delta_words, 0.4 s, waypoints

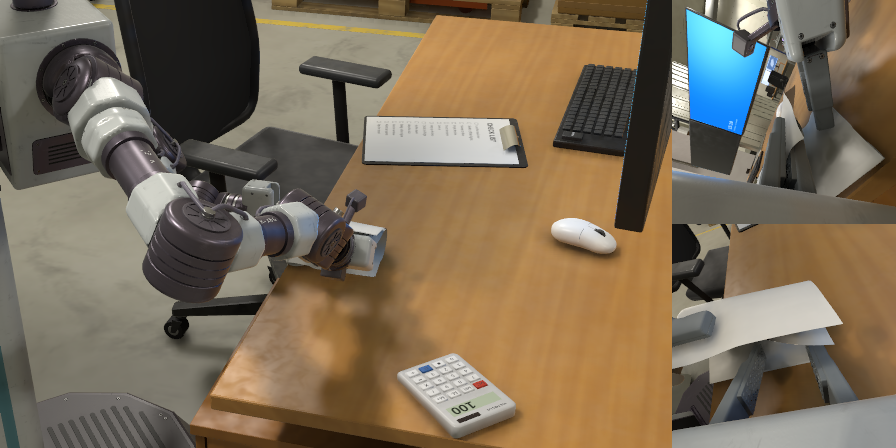R 23 902 1461, 20 64 74, 97 0 -26, 50. L -14 848 1484, 97 0 -25, -3 99 -14, 2. Camera 913, 0 50 87, 100 0 0

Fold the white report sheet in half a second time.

R left 2 up 6 near 8 tipaway 0 open 1 L down 8 near 4 tipaway 8 tipright 2 close 1
